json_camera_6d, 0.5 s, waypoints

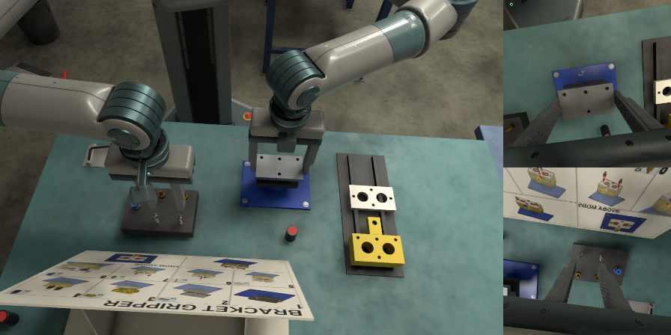R -162 65 697, -3 51 86, -100 -6 0, 42. L 60 -3 779, -2 50 86, 100 5 0, 99. Base. Camera 756, 3 -51 -86
{"right": {"position": [-0.162, 0.065, 0.697], "rotation": [-0.047, 0.858, -0.512, -0.998, -0.056, -0.002], "gripper": 0.042}, "left": {"position": [0.060, -0.003, 0.779], "rotation": [0.050, -0.862, 0.505, 0.998, 0.055, -0.004], "gripper": 0.099}, "base": [0.000, 0.000, 0.000]}

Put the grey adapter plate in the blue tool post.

{"right": {"position": [-0.162, 0.065, 0.697], "rotation": [-0.047, 0.858, -0.512, -0.998, -0.057, -0.003], "gripper": 0.042}, "left": {"position": [0.059, -0.001, 0.784], "rotation": [0.050, -0.862, 0.504, 0.998, 0.055, -0.004], "gripper": 0.089}, "base": [0.000, 0.000, 0.000]}
